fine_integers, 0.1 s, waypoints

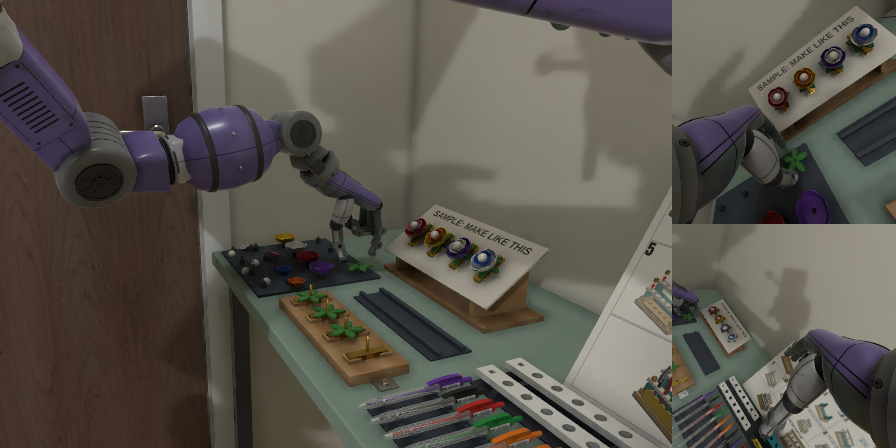R 493 -163 372, 0 0 -100, 95 30 0, 96, tips 15 -12 123, 21 106 124, 4 106 125, -13 107 122. L 600 299 38, 0 0 -100, -99 13 0, 23, tips 15 -20 125, 15 -74 126, 6 -44 74, -10 -40 66. Base. Camera 83 -458 339, 51 82 -27, 85 -53 1
49318,-16292,37184,18546,25344,-26,9600,1498,-1198,12308,2109,10566,12423,397,10620,12530,-1253,10670,12162,59957,29858,3774,20648,-23644,59,2318,1486,-2041,12452,1511,-7354,12554,614,-4365,7425,-1007,-4042,6586,0,0,0

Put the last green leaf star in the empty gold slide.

49230,-16394,37199,18509,25380,-27,9600,1493,-1193,12310,2112,10562,12425,394,10616,12531,-1256,10666,12164,59957,29858,2774,20783,-23556,-8,2311,1509,-2018,12438,1489,-7448,12528,610,-4379,7450,-1005,-4042,6536,-59,62,-1
